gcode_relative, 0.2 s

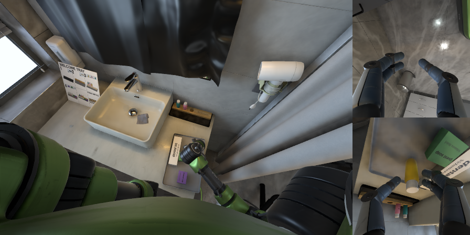R 367 -64 866, 32 18 -93, -50 86 0, 44, tips 0 -31 146, 12 30 146, -12 30 147. L 47 479 743, 0 34 -94, -51 -81 -30, 30, tips 0 24 145, 12 -23 146, -12 -23 146. Base. Camera 97 7 1692, 49 5 -87, 9 -100 0

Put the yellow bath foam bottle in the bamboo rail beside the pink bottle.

T1 G91 G1 X0.0 Y0.0 Z0.0 A0.0 B0.0 C0.0 S22.5
T1 M100 (thumb) 0.0 12.2 0.0
T1 M100 (index) 0.0 -11.2 0.0
T1 M100 (middle) 0.0 -12.2 0.0
T2 G91 G1 X0.0 Y0.0 Z0.0 A0.0 B0.0 C0.0 S29.5
